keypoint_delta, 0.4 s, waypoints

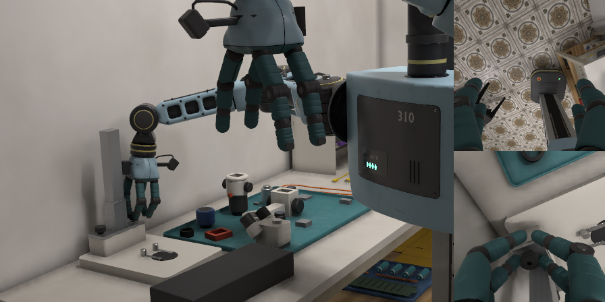R -227 482 1653, -12 99 -7, 52 1 -85, 4, tips 18 -10 129, 19 10 128, -19 18 131, -19 -18 131. L 36 137 771, 0 100 0, -47 0 88, 112, tips 19 66 131, 19 -66 131, -19 -66 131, -19 66 131. Base. Camera 567, -1 20 98, 100 5 0

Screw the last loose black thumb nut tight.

R506500486504500510483500513t500508496i500486493m500477490r500524489 L500500500 B500500500
